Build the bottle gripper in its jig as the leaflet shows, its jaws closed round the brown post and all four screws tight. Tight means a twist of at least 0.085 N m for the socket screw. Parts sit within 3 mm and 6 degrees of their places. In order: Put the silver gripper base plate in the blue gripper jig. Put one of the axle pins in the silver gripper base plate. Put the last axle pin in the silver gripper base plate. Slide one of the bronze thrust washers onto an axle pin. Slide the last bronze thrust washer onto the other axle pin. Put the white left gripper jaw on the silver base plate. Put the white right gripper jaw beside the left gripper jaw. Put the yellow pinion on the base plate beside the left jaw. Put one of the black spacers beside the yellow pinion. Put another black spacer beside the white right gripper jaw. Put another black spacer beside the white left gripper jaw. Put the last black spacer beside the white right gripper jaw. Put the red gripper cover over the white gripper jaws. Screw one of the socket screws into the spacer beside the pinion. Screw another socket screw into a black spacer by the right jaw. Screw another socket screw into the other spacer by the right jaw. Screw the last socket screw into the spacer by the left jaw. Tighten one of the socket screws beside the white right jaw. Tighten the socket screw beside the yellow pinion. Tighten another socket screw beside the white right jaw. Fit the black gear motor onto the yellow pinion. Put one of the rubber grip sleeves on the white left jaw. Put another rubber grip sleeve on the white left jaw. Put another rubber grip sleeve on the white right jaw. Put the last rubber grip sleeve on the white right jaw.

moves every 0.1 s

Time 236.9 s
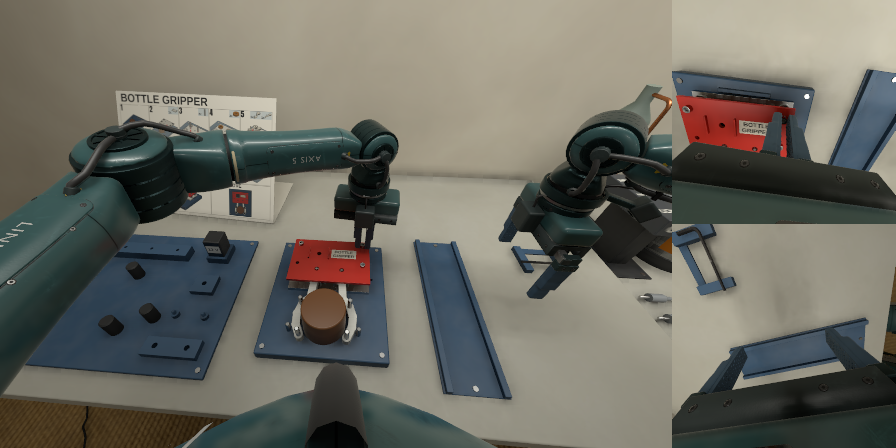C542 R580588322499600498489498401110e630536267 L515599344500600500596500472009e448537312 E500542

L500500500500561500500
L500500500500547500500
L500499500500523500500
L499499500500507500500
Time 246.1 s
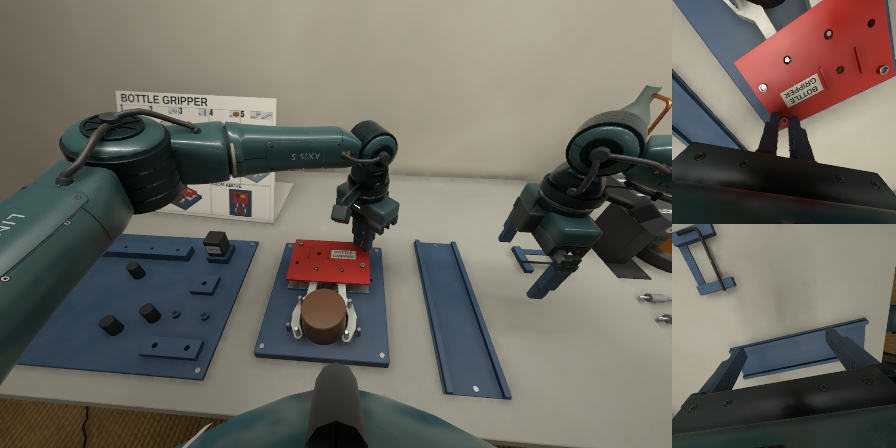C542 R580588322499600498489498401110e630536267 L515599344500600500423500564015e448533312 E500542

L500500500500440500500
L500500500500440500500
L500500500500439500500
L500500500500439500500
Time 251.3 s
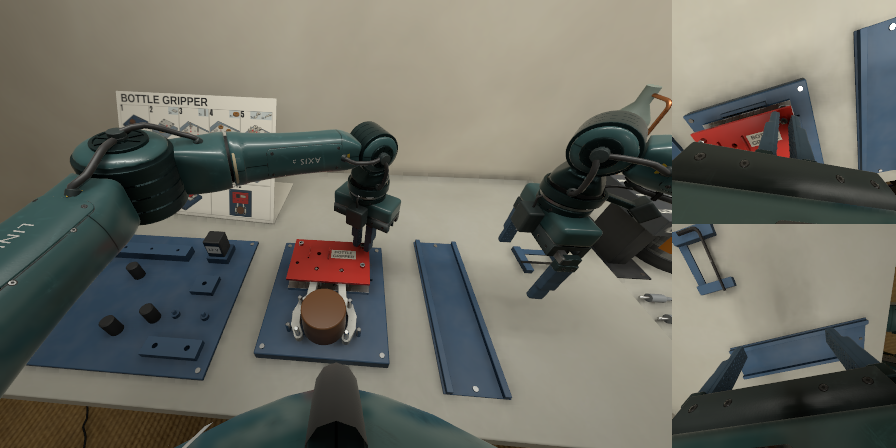C542 R580588322499600498489498401110e630536267 L515599344500600500589500454015e447537312 E500542

L500499500500439500500
L500500500500439500500
L500500500500440500500
L500500500500439499500
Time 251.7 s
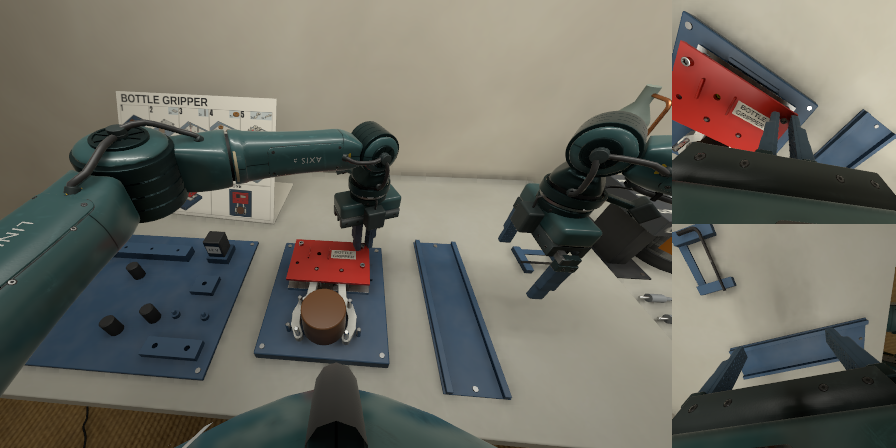C542 R580588322499600498489498401110e630536267 L515599344500600500595500530015e448536312 E500542

L500500500500440499500
L500500500500439500500e500494499
L500500500500440500500
L500500500500439500500
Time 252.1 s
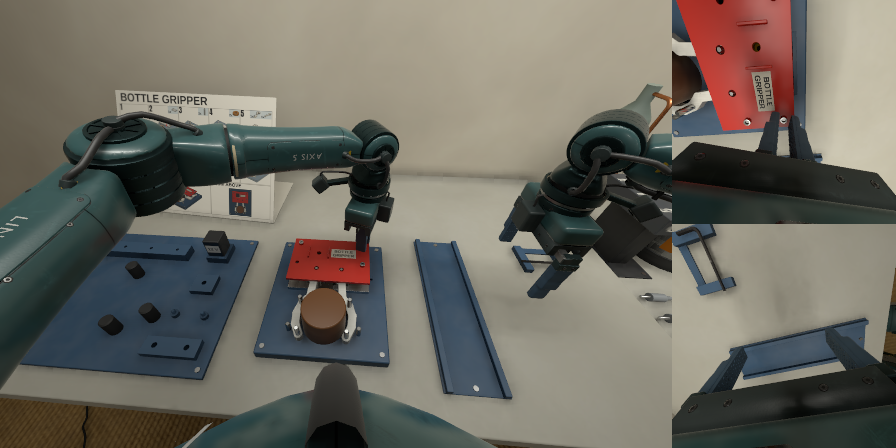C542 R580588322499600498489498401110e630536267 L515599344500600500526500597015e448534312 E500542

L499500500500439499500
L500500500500439499500
L500500500500439500500
L501500500500439500500
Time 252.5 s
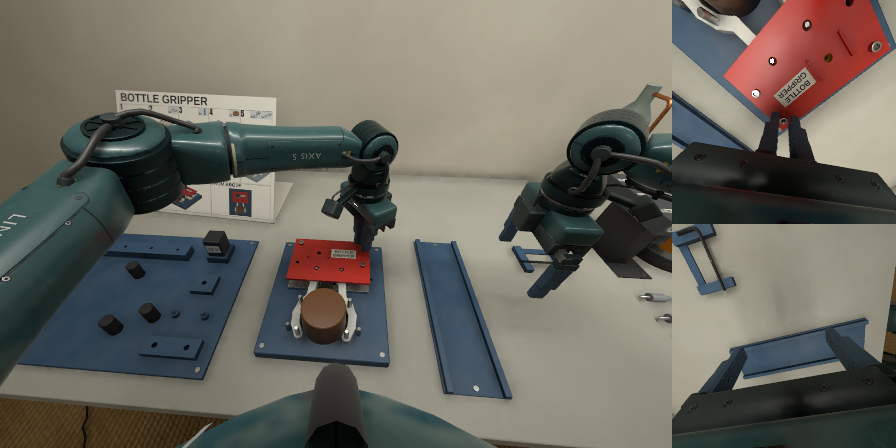C542 R580588322499600498489498401110e630536267 L515599344500600500439500580015e448533312 E500542

L500500500500440500500
L500500500500440500500
L500500500500440500500
L500500500500440500500
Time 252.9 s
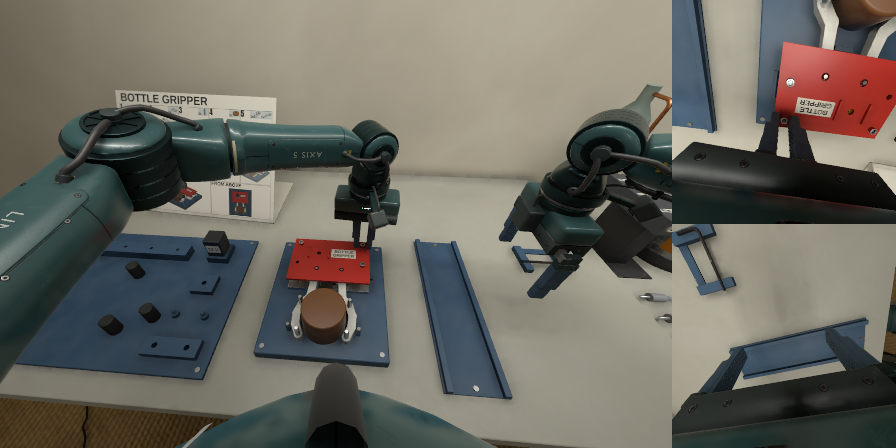C542 R580588322499600498489498401110e630536267 L515599344500600500400500503015e448532312 E500542

L500500499500439500500
L500500499500439500500e501492499
L500500500500440500500
L500499500500440500500
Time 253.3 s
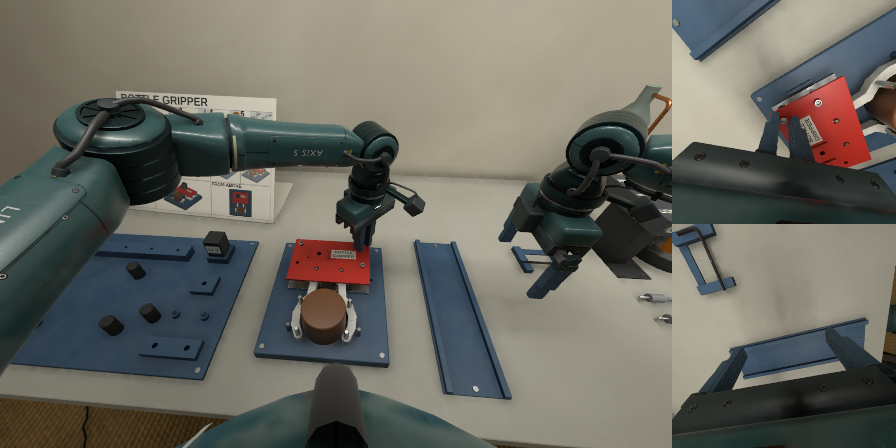C542 R580588322499600498489498401110e630536267 L515599344500600500427500431015e449530311 E500542

L500500500500440500500
L501500500500439499500
L500500500500444500486
L499500500500464500500
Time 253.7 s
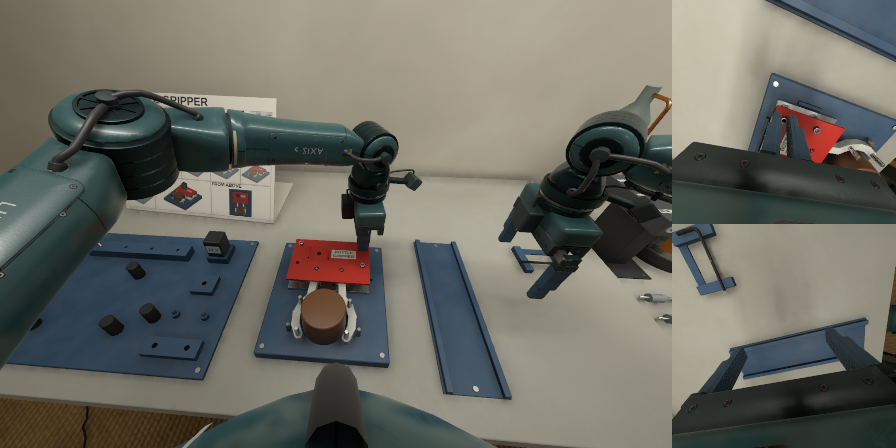C542 R580588322499600498489498401110e630536267 L515599344500600500513500401008e450528311 E500542

hold
hold
L500500500500504500500
L500500500500525500500
